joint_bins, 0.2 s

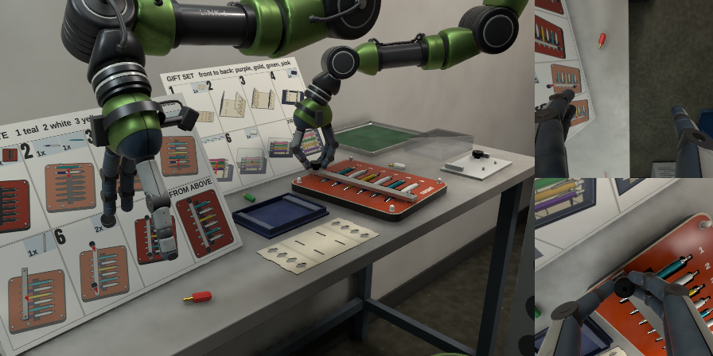R joints -54 17 68 7 -51 166, 394 217 56, -3 -8 -100, -43 -90 9, 18, tips 0 -20 145, 12 15 146, -12 17 147. L joints 80 38 56 -40 -95 -90, 120 828 187, 0 0 -100, -99 13 0, 126, tips 0 75 145, 12 -74 147, -12 -74 147. Torso joints 816. Base. Camera -395 1100 449, 69 -64 -34, -68 -73 -1

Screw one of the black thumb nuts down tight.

132 129 128 155 120 78 36 128 122 130 128 132 129 128 134 130 128 128 128 128 128 128 255 128 128 128 128 128 128 128 128 128 128 128 128 128
